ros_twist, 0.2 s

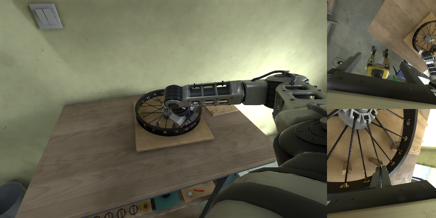R 381 -431 78, 1 -54 -84, 3 -84 54, 5. L 401 48 509, 0 0 -100, 0 -100 0, 110. Base. Head -39 39. Camera 107 -54 510, 60 -49 -63, -63 -77 0

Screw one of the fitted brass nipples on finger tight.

right_twist: {linear: {x: -0.001, y: -0.011, z: -0.008}, angular: {x: 1.43, y: 0.26, z: 0.23}}
right_gripper: {position: 0.000}
left_twist: {linear: {x: 0.000, y: 0.000, z: 0.000}, angular: {x: 0.00, y: 0.00, z: 0.00}}
left_gripper: {position: 0.110}
cmd_vel: {linear: {x: 0.000, y: 0.000}, angular: {z: 0.00}}
head: {pan: 0.00, tilt: 0.00}
